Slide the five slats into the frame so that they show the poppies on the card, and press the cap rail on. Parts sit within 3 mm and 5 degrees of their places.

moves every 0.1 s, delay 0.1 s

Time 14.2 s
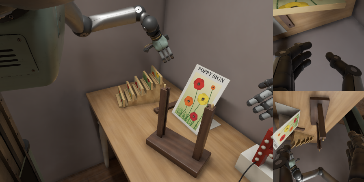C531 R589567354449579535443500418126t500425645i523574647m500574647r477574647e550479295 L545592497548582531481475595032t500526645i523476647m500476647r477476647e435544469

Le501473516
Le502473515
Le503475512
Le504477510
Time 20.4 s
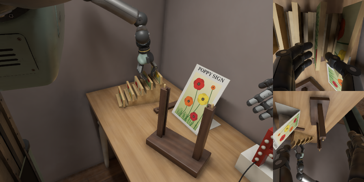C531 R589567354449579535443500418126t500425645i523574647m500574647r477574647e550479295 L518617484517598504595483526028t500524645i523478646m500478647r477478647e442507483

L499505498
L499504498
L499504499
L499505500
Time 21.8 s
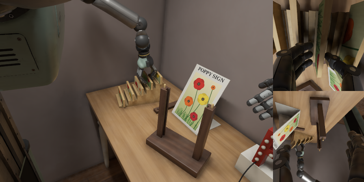C531 R589567354449579535443500418126t500425645i523574647m500574647r477574647e550479295 L518623484517598504595483526024t500522645i523480646m500481647r477481647e444510483

Lt500496500i500505500m500505500r500505500
Lt500496500i500505500m500505500r500505500
Lt500496500i500505500m500505500r500505500
Lt500496500i500505500m500505500r500505500
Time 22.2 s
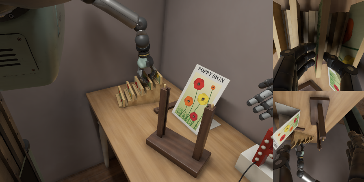C531 R589567354449579535443500418126t500425645i523574647m500574647r477574647e550479295 L518623484517598504595483526014t500518645i523486646m500486647r477486647e444510483

Lt500496500i500505500m500505500r500505500
Lt500501500i500505500m500501500r500503500
Lt500496499i500501499m500502499r500502499
Lt500491496i500503498m500504498r500504498
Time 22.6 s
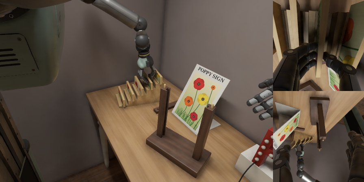C531 R589567354449579535443500418126t500425645i523574647m500574647r477574647e550479295 L518623484517598504595483526010t500517645i523490647m500489647r477490647e444509483

Lt500485494i500504497m500506497r500505497
Lr500506497
Li500506498m500507497r500507497
hold
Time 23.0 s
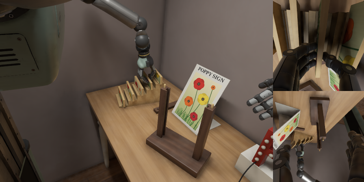C531 R589567354449579535443500418126t500425645i523574647m500574647r477574647e550479295 L518623484517598504595483526007t500515644i523489646m500490647r477490647e444510483

hold
L500496498
L499493498
L499489499
L499486499
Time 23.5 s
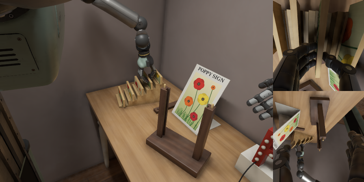C531 R589567354449579535443500418126t500425645i523574647m500574647r477574647e550479295 L518622484517598504595483526007t500515644i523490646m500490647r477490647e443509483

L498482498
L498477498
L498472498e497489502
L497470497e497488502
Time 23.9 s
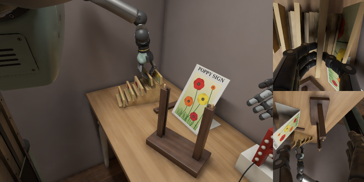C531 R589567354449579535443500418126t500425645i523574647m500574647r477574647e550479295 L518614484517598504595482526007t500515644i523489647m500490647r477490647e440506484

L498466496500498500500
L499464493500497501500
L500463487500495501500
L502464480499494501500
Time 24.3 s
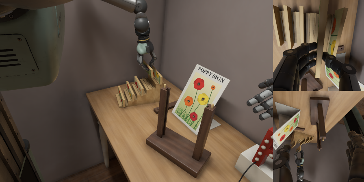C531 R589567354449579535443500418126t500425645i523574647m500574647r477574647e550479295 L517600483517598505594483529007t500515644i523489647m500490647r477490647e437501485

L505467475499494502500
L509469471499494502500
L511474468499495502500
L511478466499494502500e526490497
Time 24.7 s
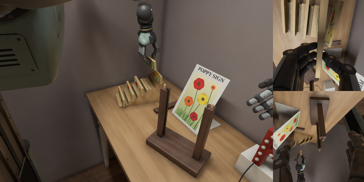C531 R589567354449579535443500418126t500425645i523574647m500574647r477574647e550479295 L519586473515599505591485537007t500515644i523489647m500490647r477490647e440498485

L510480465499494502500e529485496
Re499503504 L510479466500494501500e530481494
L511481464499494501500e532479491
L512482463499494502500e536478488
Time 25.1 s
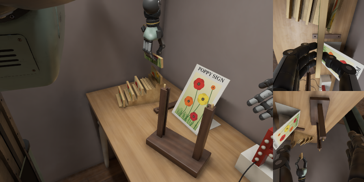C531 R589567354449579535443500418126t500425645i523574647m500574647r477574647e550479295 L525577458512599505588487546007t500515644i523489647m500490647r477490647e451492483

L512484461499495502500e537477485
L512485460499495501500e536475482
L513488460499494501500i500507497e535474480
L513491459499494501500e536475477
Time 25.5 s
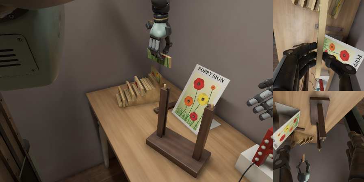C531 R589567354449579535443500418126t500425645i523574647m500574647r477574647e550479295 L530570442509599505584489553007t500515644i523489647m500490647r477490647e465481478

L511493460499494501500e534477475
L509493460499494501500e532475472
L510495459499494502500e532484472
L511497460499494502500e531496474
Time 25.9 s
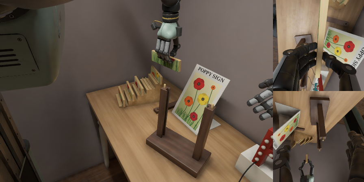C531 R589567354449579535443500418126t500425645i523574647m500574647r477574647e550479295 L536567425507600505579491561007t500515644i523490646m500490647r477490647e479470467

L512499460499495501500e530500473
L513499461499495501500e528495470
L511500462499494501500e526491468
L510500462499494501500e524495469
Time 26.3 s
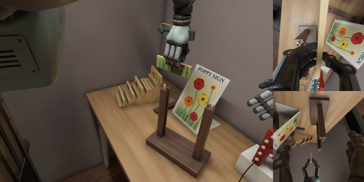C531 R589567354449579535443500418126t500425645i523574647m500574647r477574647e550479295 L542566407504600504573494568007t500515644i523490646m500490647r477490647e492467455

L509500463499495501500
L509499465499496500500
L509499467
L508500470
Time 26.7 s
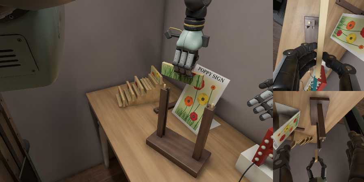C531 R589567354449579535443500418126t500425645i523574647m500574647r477574647e550479295 L546567391503600503568496573007t500515644i523490646m500490647r477490647e501466442

L506505476
L505509482
L502511489
L500512495
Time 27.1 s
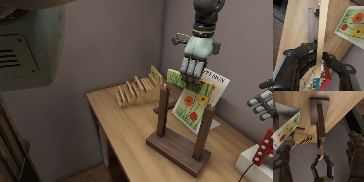C531 R589567354449579535443500418126t500425645i523574647m500574647r477574647e550479295 L550569380503600503567496574007t500515644i523490646m500490647r477490647e507469433

L499509499
L499506500500500500500
hold
hold
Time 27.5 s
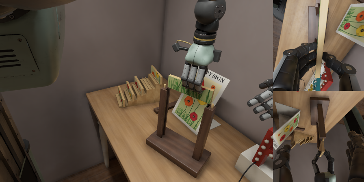C531 R589567354449579535443500418126t500425645i523574647m500574647r477574647e550479295 L551573379503600503567496574007t500515644i523490646m500490647r477490647e509472431

hold
hold
L498499501
L498500502
L498500502
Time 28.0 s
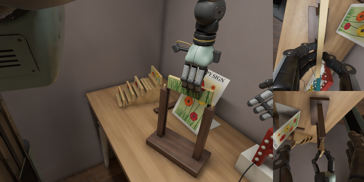C531 R589567354449579535443500418126t500425645i523574647m500574647r477574647e550479295 L550574379503600503567496574007t500515644i523490646m500490647r477490647e509472431

hold
hold
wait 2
L498500501499500501500
L497502501
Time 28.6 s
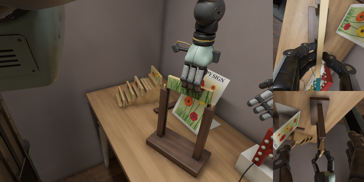C531 R589567354449579535443500418126t500425645i523574647m500574647r477574647e550479295 L550574379502600503568496574007t500515644i523490646m500490647r477490647e508472432

L497504501499500502500
L498505501498500502500
L499505500e501502499
L498504500
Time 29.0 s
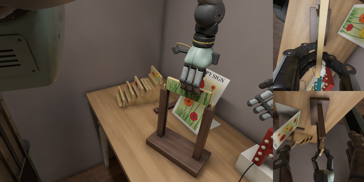C531 R589567354449579535443500418126t500425645i523574647m500574647r477574647e550479295 L550576379500600500567500574007t500515644i523490646m500490647r477490647e509474433

L498504500
L498505500
L499505500
L499505500
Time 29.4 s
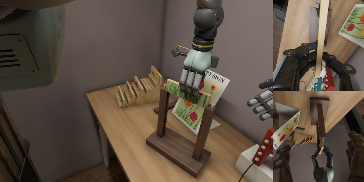C531 R589567354449579535443500418126t500425645i523574647m500574647r477574647e550479295 L550579379500600500568500574007t500515644i523490646m500490647r477490647e509474432

L498505500
L497504500
hold
hold
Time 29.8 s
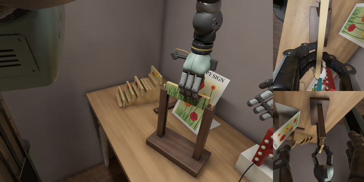C531 R590567354449579535443500418126t500425645i523574647m500574647r477574647e550479295 L549581379500600500568500574007t500515644i523490646m500490647r477490647e509476432

hold
L499500500
L499502500
L499504500
L499504501
L499505501
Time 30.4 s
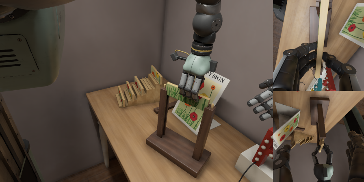C531 R589567354449579535443500418126t500425645i523574647m500574647r477574647e550479295 L550582379500600500568500574007t500515644i523490646m500490647r477490647e509477432

L499505500
L499504500
L499504500
L499504500
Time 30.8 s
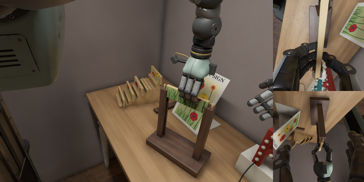C531 R589567354449579535443500418126t500425645i523574647m500574647r477574647e550479295 L550584380500600500568500574007t500515644i523490646m500490647r477490647e510478432

L499504501
L499505501500500499500
L499505501
L499505501
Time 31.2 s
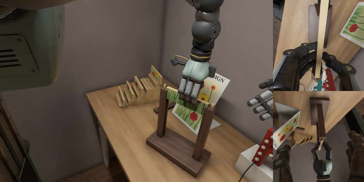C531 R589567354449579535443500418126t500425645i523574647m500574647r477574647e550479295 L550587380500600500568500574007t500514644i523490646m500490647r477490647e510480432

L499505501t500489496i500508497
L499505501
L499505501
L499505500
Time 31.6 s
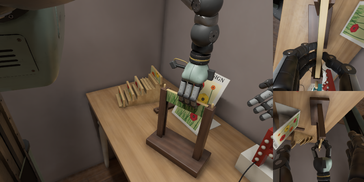C531 R589567354449579535443500418126t500425645i523574647m500574647r477574647e550479295 L550589380500600500568500574007t500514644i523490646m500490647r477490647e510482432

L499505500
L499505501
L499505501
L499504501
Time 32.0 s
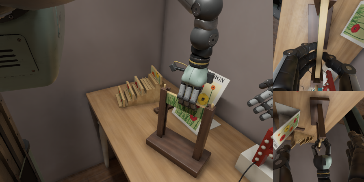C531 R589567354449579535443500418126t500425645i523574647m500574647r477574647e550479295 L550592380500600500568500574007t500514644i523490646m500490647r477490647e511483431

L499504501
L499505500
L499506500
L499505500
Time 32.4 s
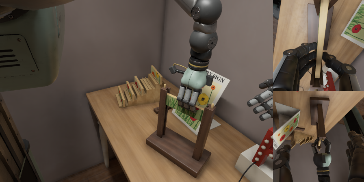C531 R589567354449579535443500418126t500425645i523574647m500574647r477574647e550479295 L550594380501600500568499574007t500514644i523490646m500490647r477490647e511485431

L498505500
L498505501
L498505501
L499505501
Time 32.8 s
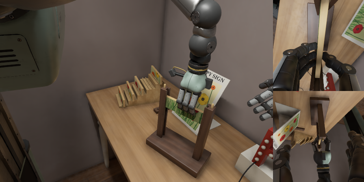C531 R589567354449579535443500418126t500425645i523574647m500574647r477574647e550479295 L550597380501600500568499574007t500515645i523490646m500490647r477490647e512487431

L499505501
L499505501
L499505501
L499505501
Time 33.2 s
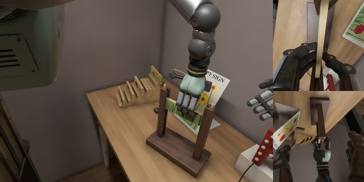C531 R589567354449579535443500418126t500425645i523574647m500574647r477574647e550479295 L550599380501600500568499574007t500514644i523490646m500490647r477490647e512488431

L500505501
L500504501
L499497500
hold
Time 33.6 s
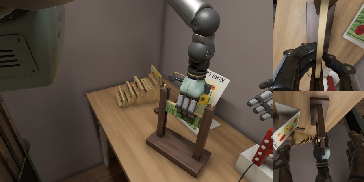C531 R589567354449579535443500418126t500425645i523574647m500574647r477574647e550479295 L550602380500600500568500574007t500514644i523490647m500490647r477490647e512490430

hold
hold
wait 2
L499500501
L499502501
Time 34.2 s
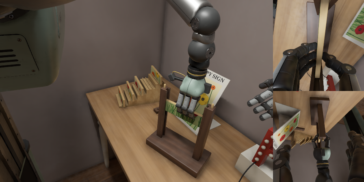C531 R589567354449579535443500418126t500425645i523574647m500574647r477574647e550479295 L550601380501600500568499574007t500514644i523490647m500490647r477490647e512489430

L498504501
L498505500
L498506500
L498506500
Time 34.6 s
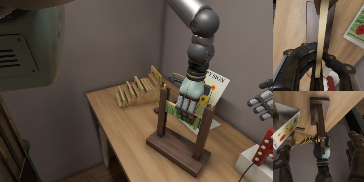C531 R590567354449579535443500418126t500425645i523574647m500574647r477574647e550479295 L550603380501600500568499574007t500514645i523490647m500490647r477490647e512491430

L498505500
L498504501
L498504501
L498505501
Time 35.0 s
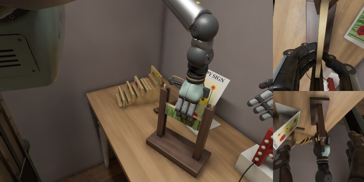C531 R589567354449579535443500418126t500425645i523574647m500574647r477574647e550479295 L550605380501600500568500574007t500515645i523490647m500490647r477490647e512492430

L498505501
L498505501
L498505501
L498505501
